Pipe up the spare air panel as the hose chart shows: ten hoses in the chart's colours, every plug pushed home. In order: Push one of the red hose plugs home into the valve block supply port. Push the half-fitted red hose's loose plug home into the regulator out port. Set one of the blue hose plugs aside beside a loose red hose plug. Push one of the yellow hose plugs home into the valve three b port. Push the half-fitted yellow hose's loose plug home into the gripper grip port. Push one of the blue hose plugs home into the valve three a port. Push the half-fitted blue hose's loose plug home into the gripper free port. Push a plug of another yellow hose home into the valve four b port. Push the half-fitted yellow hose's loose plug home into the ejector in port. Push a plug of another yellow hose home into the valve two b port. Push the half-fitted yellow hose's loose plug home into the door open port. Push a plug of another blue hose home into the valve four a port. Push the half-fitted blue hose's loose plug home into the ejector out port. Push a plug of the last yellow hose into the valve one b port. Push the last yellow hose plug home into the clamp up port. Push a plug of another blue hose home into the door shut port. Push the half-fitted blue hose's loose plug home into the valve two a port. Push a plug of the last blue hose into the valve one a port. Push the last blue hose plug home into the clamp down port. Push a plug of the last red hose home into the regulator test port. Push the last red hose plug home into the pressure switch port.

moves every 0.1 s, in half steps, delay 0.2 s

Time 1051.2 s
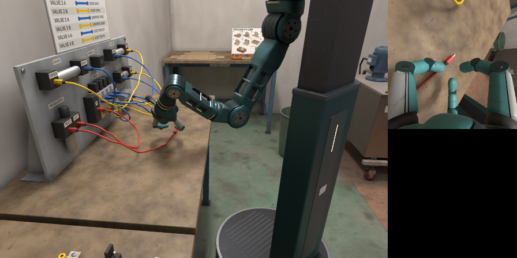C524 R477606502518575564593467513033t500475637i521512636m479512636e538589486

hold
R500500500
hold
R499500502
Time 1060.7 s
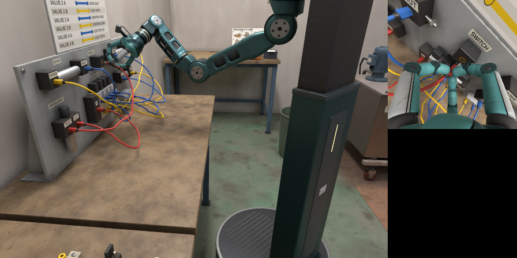C524 R416546518419557486483499598010t500485637i508505634m486508637e507556526

Ri501500501m507492493
Ri501500501m507491493
Rt500507494i501499501m507491493
Ri500499501m507491493
Ri500499501m507491493
Ri500499501m507491493
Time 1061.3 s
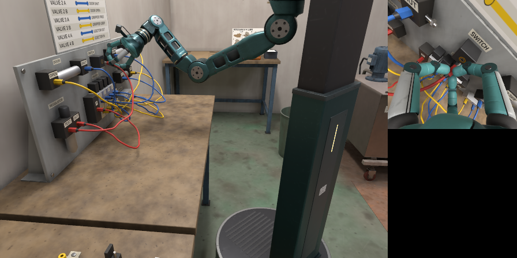C524 R416546518419557486483499598011t500485637i508505634m486508637e507556526

Ri500499501m507491493
Ri500499501m507491493
Ri500499501m507491493
Ri500499500m507491493
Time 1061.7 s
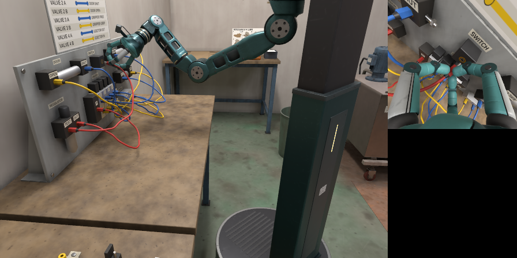C524 R416546518419557486483499598011t500485637i508505634m486508637e507556526

Ri500499500m507491493
Ri500499500m507491493
Ri501499501m507491493
Ri501499501m507491493
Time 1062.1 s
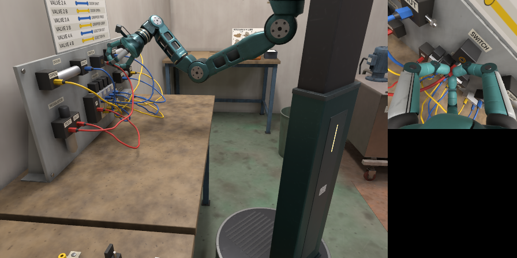C524 R416546518419557486483499598011t500485637i508505634m486508637e507556526

Ri501499501m507491493
Ri501499501m507491493
Ri501499501m507491493
Ri501499501m507491493
Ri501499501m507491493
Ri501499501m507491493
Ri501499501m507491493
Ri501499501m507491493
Ri501499501m507491493
Ri501499501m507491493
Ri501499501m507491493
Ri500499501m507491493
R500498500500498500500i500499501m507491493
R499496497499496497500i500499501m507491493
R499494497500496496500i500499501m507491493
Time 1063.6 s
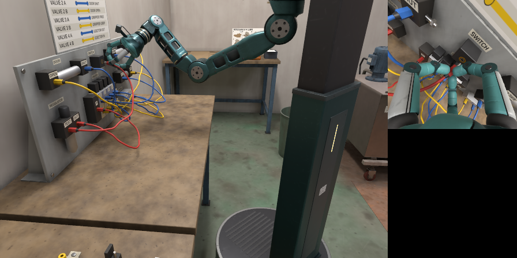C524 R416546518419557486483499598011t500485637i508505634m486508637e507556526

R494496500500496496500i500499501m507491493
R491500501i500499500m507491493
R493498501i500499500m507491493
R496500500i500499500m507491493
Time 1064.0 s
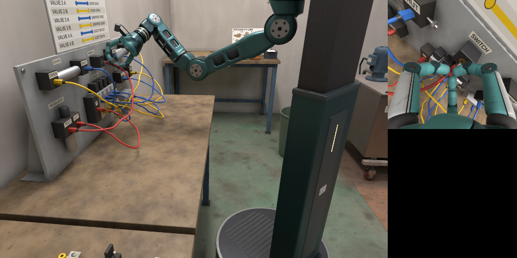C524 R416545518421559484480500598011t500485637i508505634m486508637e505553526

Ri501499501m507491493
R500500500i501499501m507491493
Ri501499501m507491493
Ri501499501m508491493
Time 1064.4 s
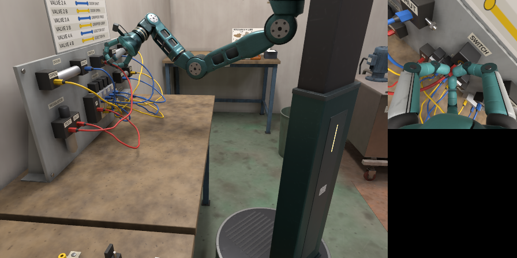C524 R414545518421559483480500598010t500486637i508505634m486508637e505552526

Ri501499501m508491493
Rt500507495i501499501m508491493
Ri501499501m508491493
Ri501499501m508491493
Ri501499501m508491493
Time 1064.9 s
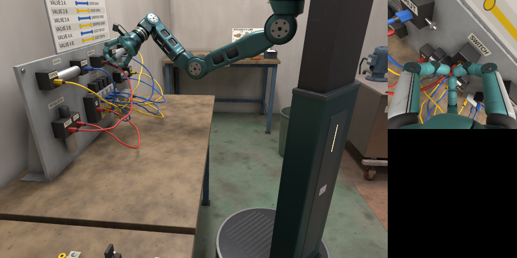C524 R414545518421559483480500598010t500486636i508505634m486508637e505552526

Ri501499500m508491492
Ri501499500m508491492
Ri501499500m508491492
Ri501499501m508491492
Ri501499501m508491492
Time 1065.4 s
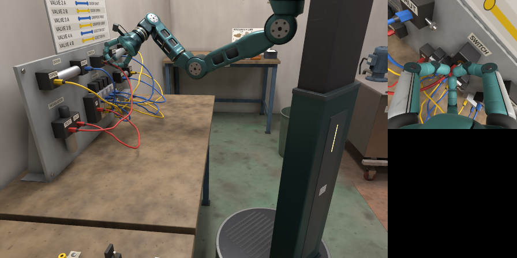C524 R414545518421559483480500598010t500486636i508505633m486508637e505552526

Ri501499501m508491493
Ri501499501m508491493
Ri501499501m508492493
Ri501499501m507492493
Ri501499501m507492493
Ri501499501m507492493
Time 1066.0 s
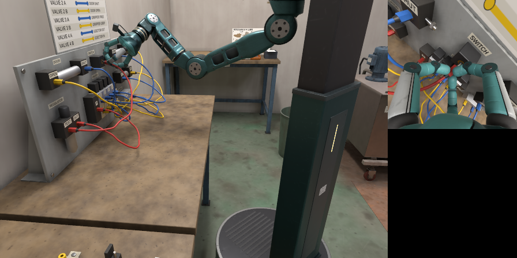C524 R414545518421559483480500598010t500486636i509505633m486508636e505552526

Ri501498501m507492493
Ri500498501m507492493
Ri500498501m507492493
Ri500498500m507492493
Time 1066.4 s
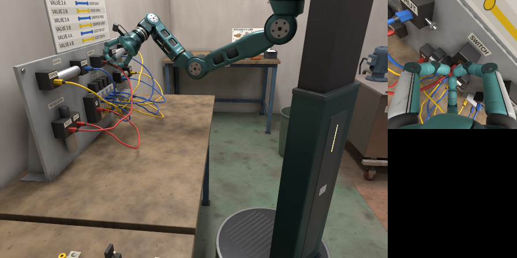C524 R414545518421559483480500598010t500486636i509505634m486508636e505552526

Ri501498500m507492493
Ri501498500m507492493
Ri501498500m507492493
Ri501498501m507492494
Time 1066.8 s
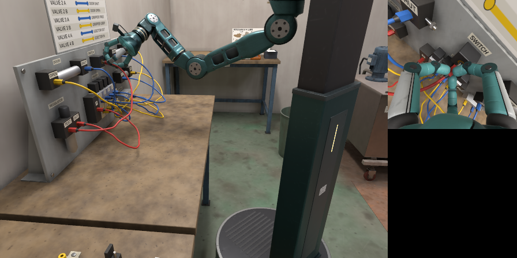C524 R414545518421559483480500598010t500486636i508505634m486508636e505552526

Ri501498501m507492494
Ri501498501m507492494
Ri501498500m507492493
Ri501498500m507492493
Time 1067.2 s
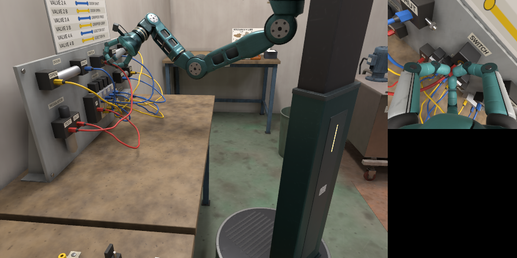C524 R414545518421559483480500598010t500486636i508505634m486508636e505552526

Ri501498500m507492493
Ri501498501m507492493
Ri501498501m507492493
Ri501498501m507492493
